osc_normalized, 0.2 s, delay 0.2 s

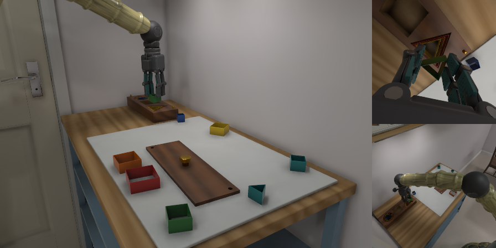R 877 -331 114, 0 0 -100, -3 -100 0, 44. Base. Camera -42 -1012 358, 82 48 -32, 50 -87 -2

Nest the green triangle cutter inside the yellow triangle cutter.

[0.009, 0.010, -0.019, 0.000, 0.000, 0.000, 0.30, 0.000, 0.000, 0.000]
